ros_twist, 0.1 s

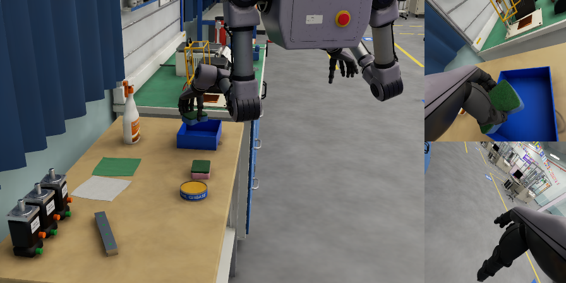R 419 -332 247, -1 -8 -100, 53 -85 7, 96, tips 15 -12 123, 26 105 124, 5 106 125, -16 106 122, -40 102 103. L 420 289 116, 0 1 -100, -94 -34 0, 44, tips 15 -13 125, 23 -73 125, 5 -71 126, -13 -67 123, -32 -66 110. Base. Camera -1355 619 750, 90 -21 -38, -22 -98 1

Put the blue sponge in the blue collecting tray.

right_twist: {linear: {x: 0.000, y: 0.000, z: 0.000}, angular: {x: 0.00, y: 0.00, z: 0.00}}
right_gripper: {position: 0.096}
right_thumb: {thumb_x: 0.000, thumb_y: 0.000, thumb_z: 0.000}
right_index: {index_x: 0.000, index_y: 0.000, index_z: 0.000}
right_middle: {middle_x: 0.000, middle_y: 0.000, middle_z: 0.000}
right_ring: {ring_x: 0.000, ring_y: 0.000, ring_z: 0.000}
right_little: {little_x: 0.000, little_y: 0.000, little_z: 0.000}
left_twist: {linear: {x: 0.000, y: 0.000, z: 0.000}, angular: {x: 0.00, y: 0.00, z: 0.00}}
left_gripper: {position: 0.028}
left_thumb: {thumb_x: 0.000, thumb_y: 0.000, thumb_z: 0.000}
left_index: {index_x: 0.000, index_y: 0.000, index_z: 0.000}
left_middle: {middle_x: 0.000, middle_y: 0.000, middle_z: 0.000}
left_ring: {ring_x: 0.000, ring_y: 0.000, ring_z: 0.000}
left_little: {little_x: 0.000, little_y: 0.000, little_z: 0.000}
cmd_vel: {linear: {x: -0.027, y: 0.004}, angular: {z: -0.30}}
